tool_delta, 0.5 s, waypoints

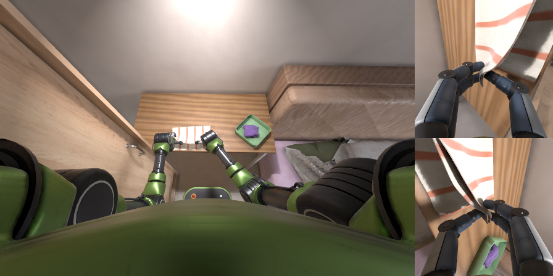R 7 919 417, -3 71 70, -3 -70 71, 0, tips 0 -6 141, 12 7 144, -12 6 144. L -234 921 413, 1 71 71, 0 71 -71, 0, tips 0 5 141, 12 -7 144, -12 -7 144. Base. Head 0 66. Camera 1789, 0 91 41, 100 0 0

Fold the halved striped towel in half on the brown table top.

R501504500498496503500t500515492i500488494m500487494 L497499498t500485492i500513494m500513494 B500500500 E500500
